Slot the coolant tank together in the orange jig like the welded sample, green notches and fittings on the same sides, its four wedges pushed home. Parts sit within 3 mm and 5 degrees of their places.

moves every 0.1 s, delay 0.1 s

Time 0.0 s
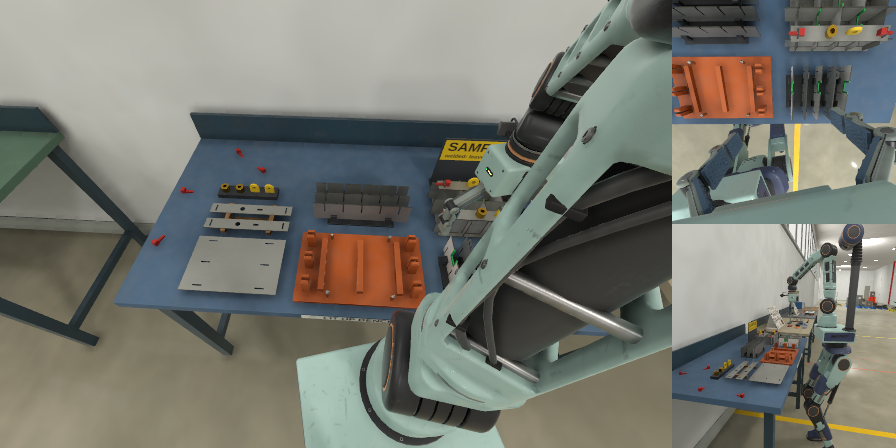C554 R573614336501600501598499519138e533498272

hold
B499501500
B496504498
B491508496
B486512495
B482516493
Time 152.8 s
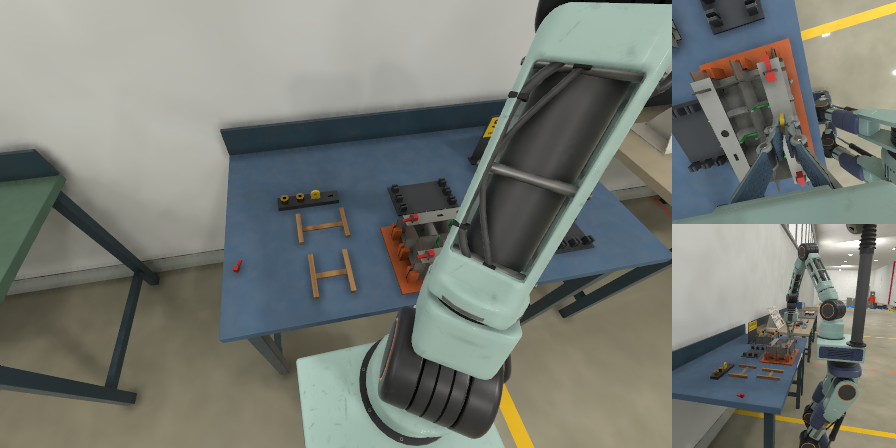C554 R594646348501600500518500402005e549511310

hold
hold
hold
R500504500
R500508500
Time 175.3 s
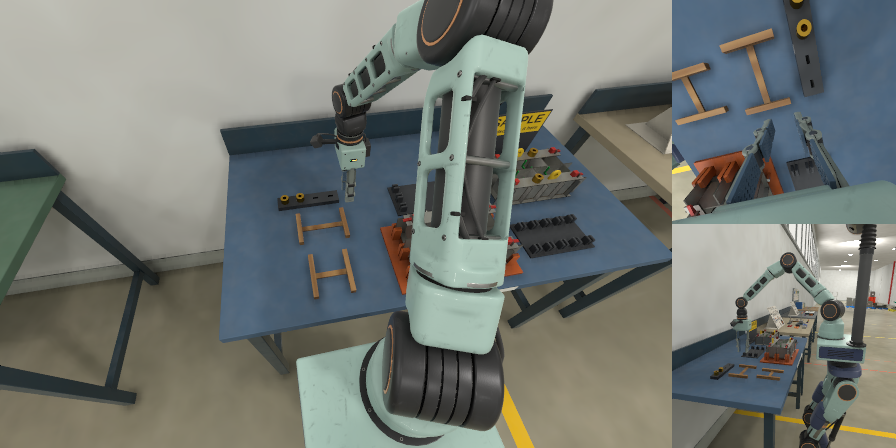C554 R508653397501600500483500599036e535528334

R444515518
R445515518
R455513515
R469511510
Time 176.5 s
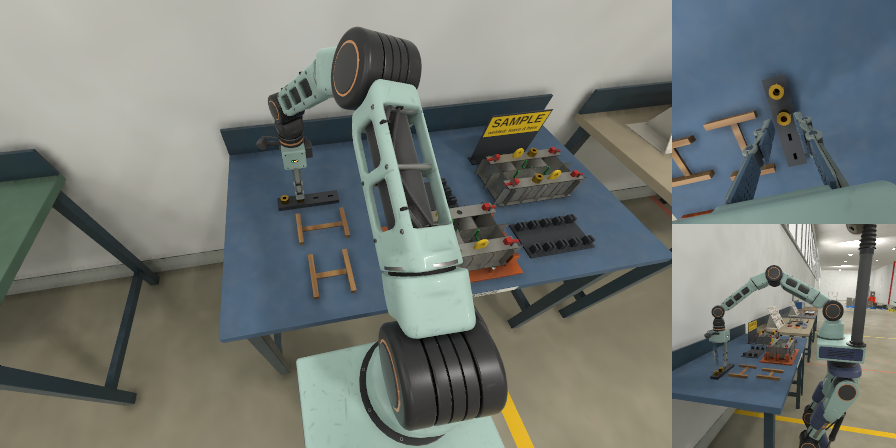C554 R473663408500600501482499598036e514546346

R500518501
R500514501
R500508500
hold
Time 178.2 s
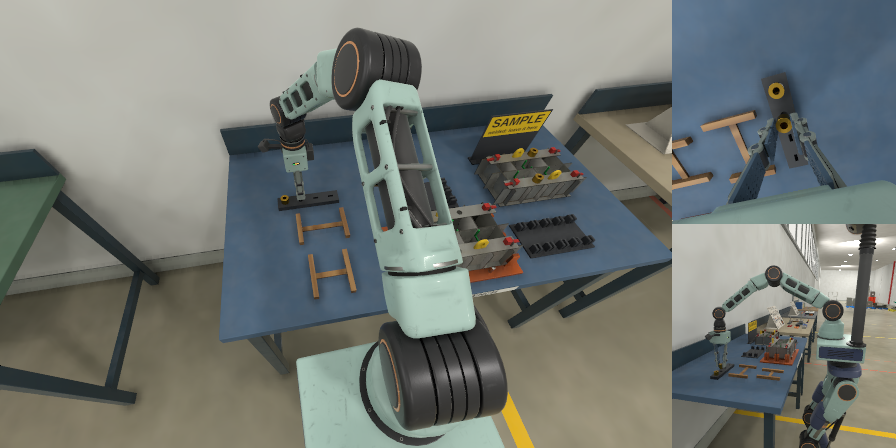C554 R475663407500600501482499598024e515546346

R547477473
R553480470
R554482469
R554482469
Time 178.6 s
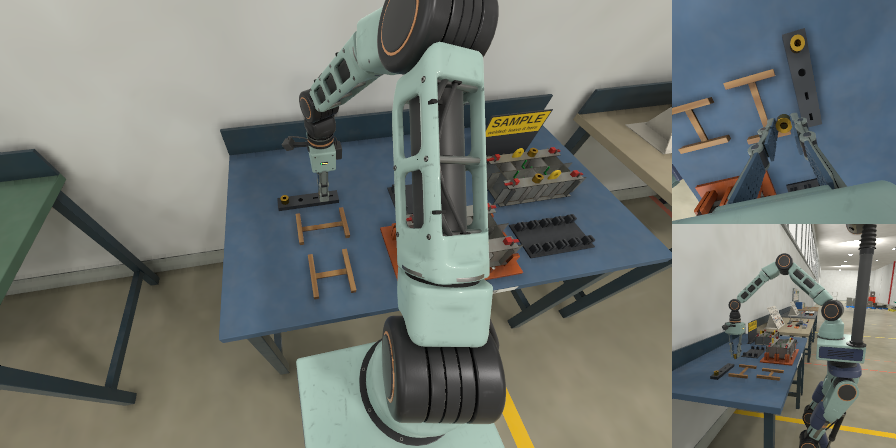C554 R496654395499600502482498598024e527530336

R554483468
R555483468
R554483469
R554482470
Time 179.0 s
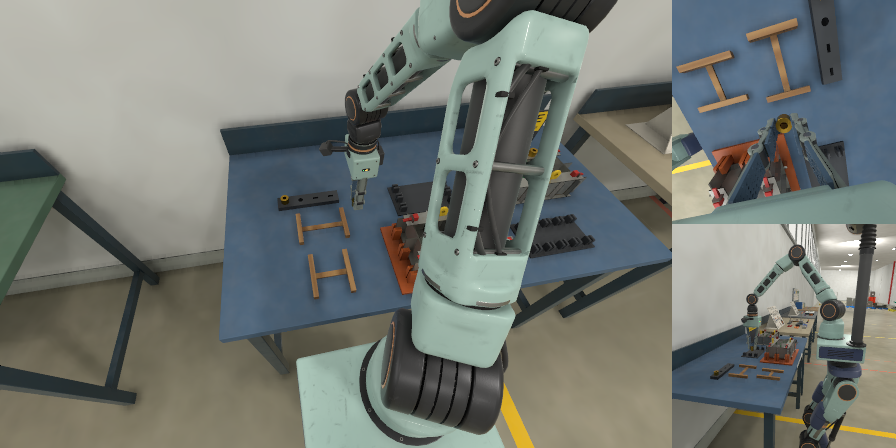C554 R520646381500600502482498598024e539517322

R555483469
R555485468
R554491469
R556497468
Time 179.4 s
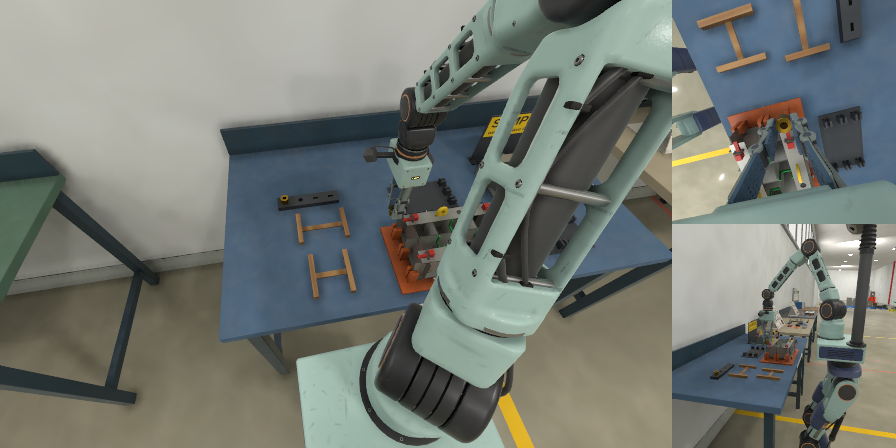C554 R543639367500600502482498598024e547508306

R557502467
R555505469
R552507470
R546510473
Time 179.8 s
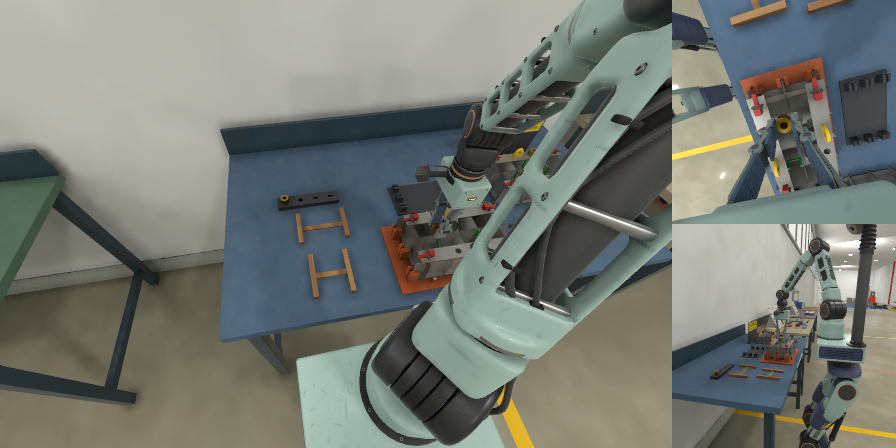C554 R568641353500600501482499598024e554506295

R533513481
R517513491
R507509496
hold
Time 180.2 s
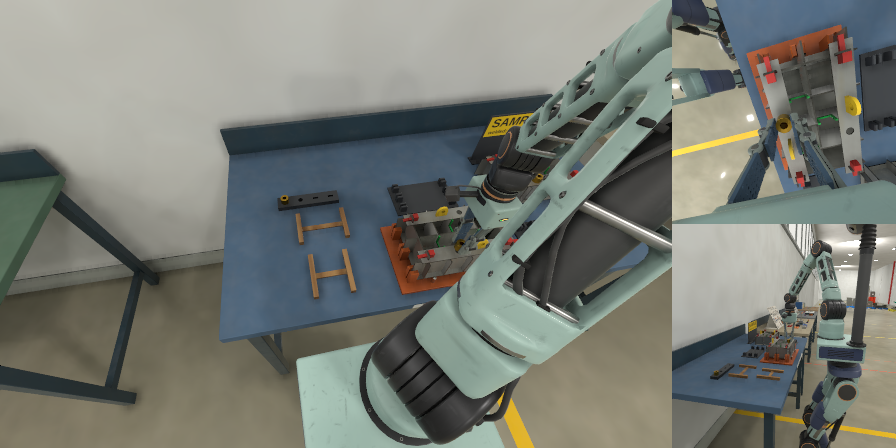C554 R580646345500600501482499598024e560507293

hold
hold
hold
R500501500
R500503500
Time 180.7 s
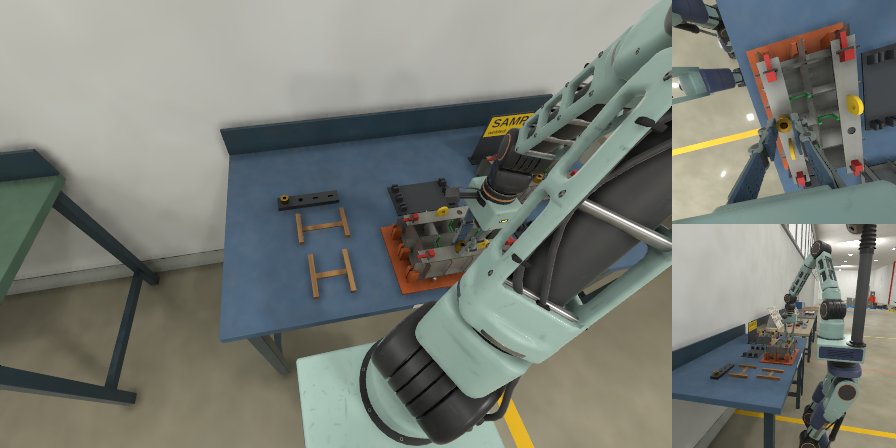C554 R580646345500600501482500598024e560508294

R500504500
R500504500
hold
hold
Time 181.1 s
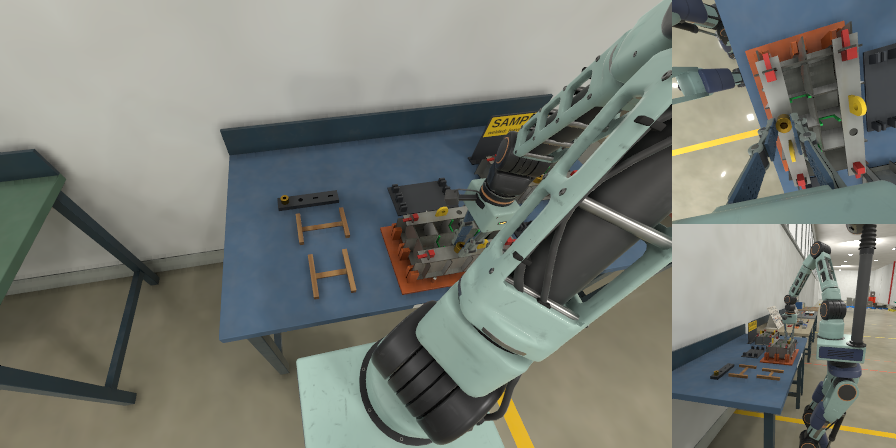C554 R580648345500600500482500598024e561508295

hold
R500503501
R500506501
hold
R500501500
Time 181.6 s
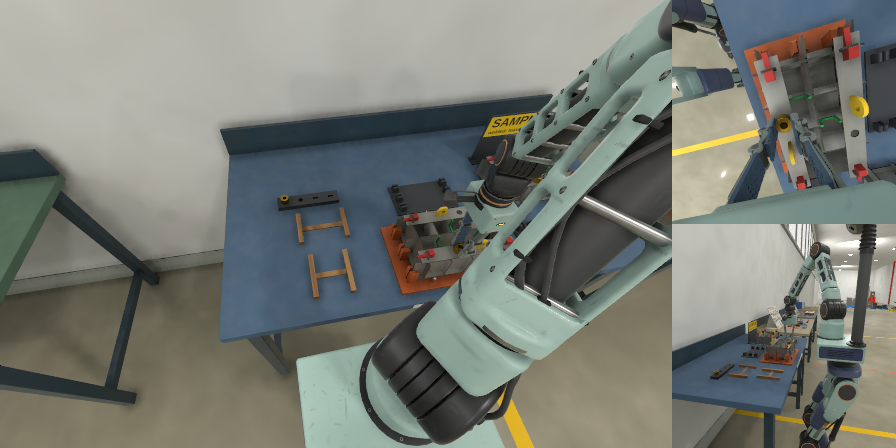C554 R580649346500600500482500598024e562509296

hold
hold
R500502500500500500512
hold
hold
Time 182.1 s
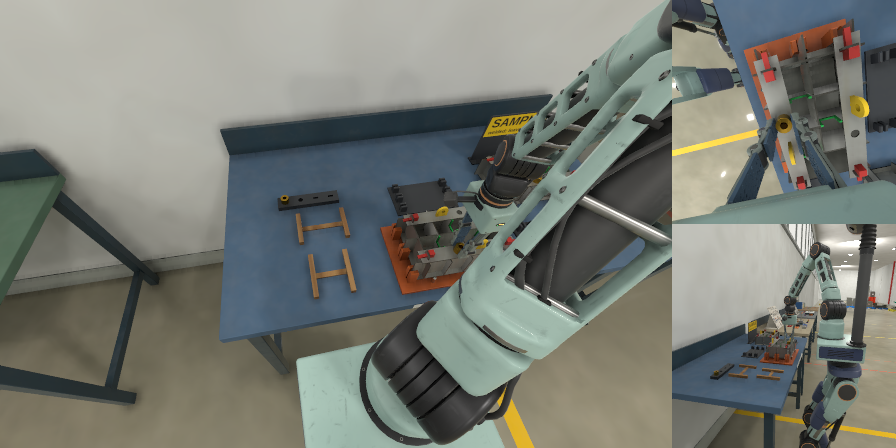C554 R581650346500600501482500598031e562509296

hold
R499492500
R499479500
R487476506
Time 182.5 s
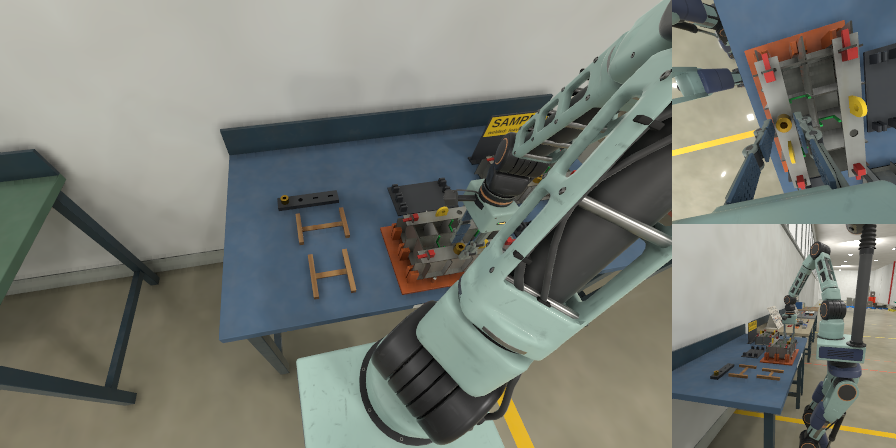C554 R580646346501600501482500598036e560507294

R466484517
R448494527
R442499530
R440502529
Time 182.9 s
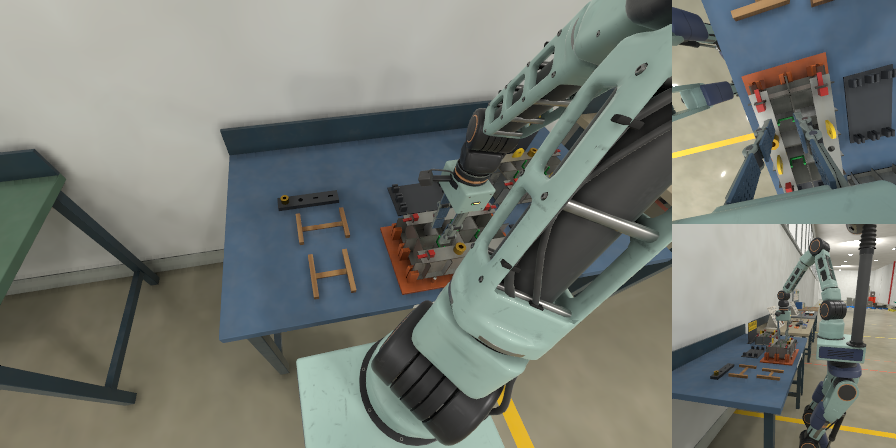C554 R564641354501600501482500598036e554506295

R439503530
R440507530
R442510529
R441513529
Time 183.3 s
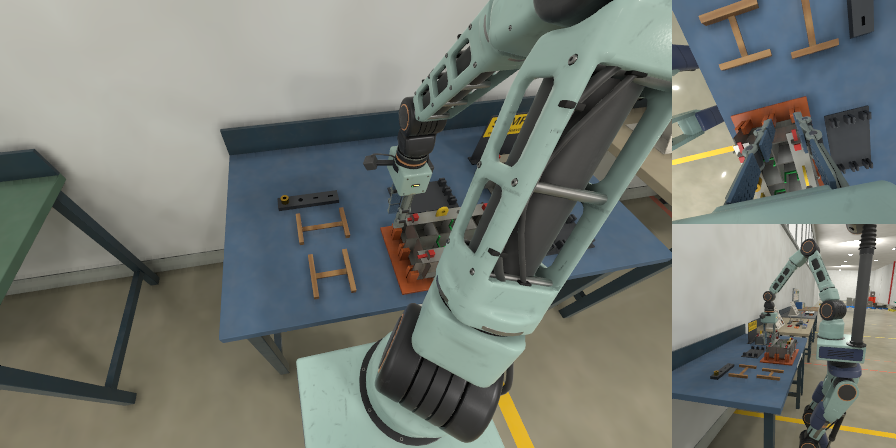C554 R537643367501600500482500598036e547508306

R442514529
R442515530
R442515530
R442515529
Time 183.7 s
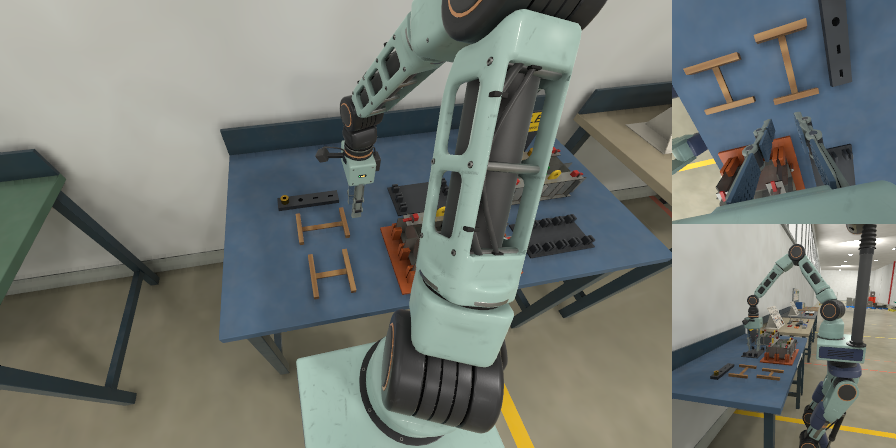C554 R512650380501600500483500598036e538516321

R442515529
R441515529
R441515530
R444514529
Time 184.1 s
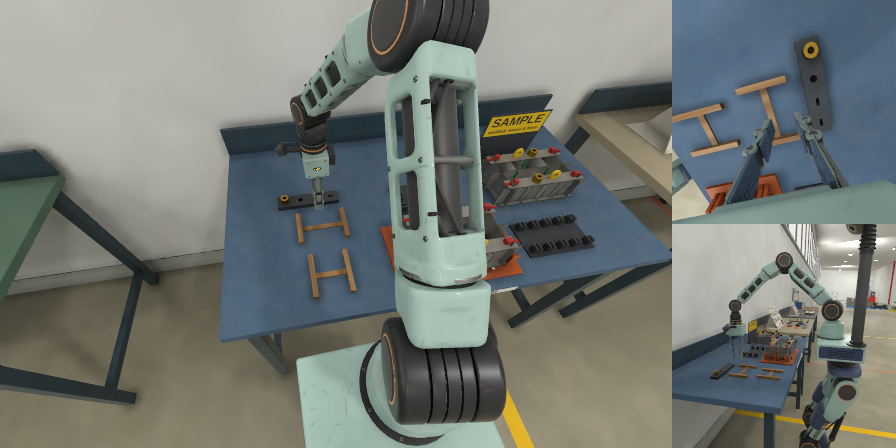C554 R486656393500600500483500598036e524529335

R446514528
R453513524
R466510517
R483506509
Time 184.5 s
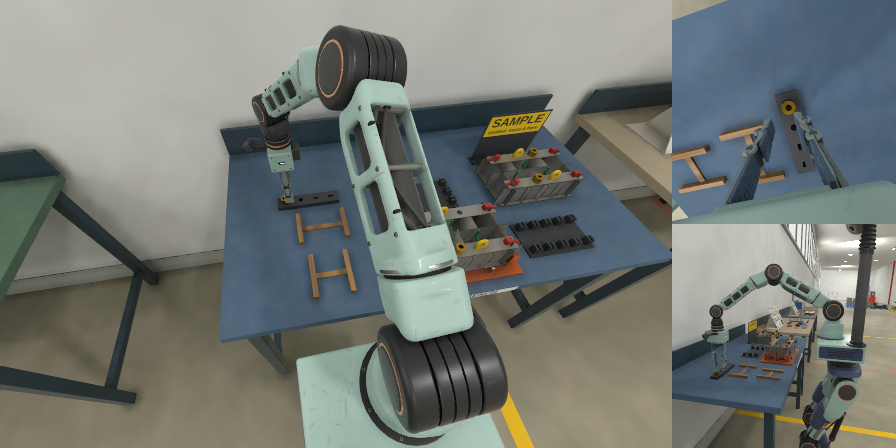C554 R464662404500600500483500598036e510545344

R494502504
hold
hold
hold
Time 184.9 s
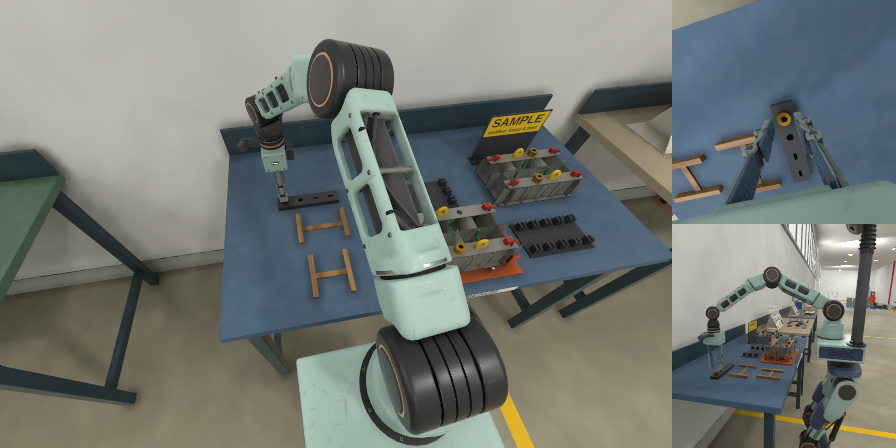C554 R461663406500600501483499598036e506549345

hold
R500508501
R500516501
R500518501
